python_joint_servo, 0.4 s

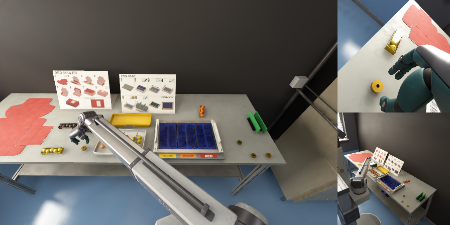R joints -52 85 287 27 -58 -49, 504 713 78, 0 0 -100, -3 100 0, 43, tips 15 19 122, 24 76 123, 6 77 123, -8 31 78, -18 32 70. Torso joints 701. Base. Head 1 46. Camera 34 175 832, 70 2 -72, 3 -100 0
arm.servo_j([-0.902, 1.477, 0.287, 0.478, -1.006, -0.855])
arm.gripper.move(0.043)
arm.move_thumb(0.015, 0.019, 0.122)
arm.move_index(0.024, 0.076, 0.123)
arm.move_middle(0.006, 0.077, 0.123)
arm.move_ring(-0.008, 0.031, 0.078)
arm.move_little(-0.018, 0.032, 0.070)
torso.move(0.701)
base.move(0.000, 0.000, 0.000)
head.move(0.025, 0.800)

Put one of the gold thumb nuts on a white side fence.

arm.servo_j([-0.919, 1.421, 0.301, 0.486, -0.947, -0.868])
arm.gripper.move(0.042)
arm.move_index(0.024, 0.077, 0.123)
head.move(0.027, 0.800)
